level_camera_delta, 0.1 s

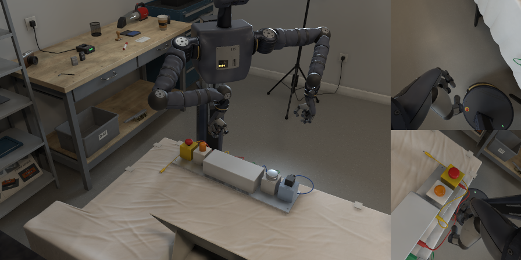R 125 955 1381, 40 83 -39, -73 55 41, 12, tips 18 28 107, 17 66 108, 6 44 74, -10 40 66, -21 39 59. L 542 958 1554, -61 78 13, -73 -62 28, 11, tips 17 -29 106, 17 -66 108, 6 -43 74, -10 -40 66, -22 -39 60. Base. Camera 1081, 0 55 83, 100 0 0

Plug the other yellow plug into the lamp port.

R471473490506499509499t500500500i500499500m500500500r500500500l500500500 L499499500500500500501t500500500i500500500m500500500r500500500l500500500 B500500500
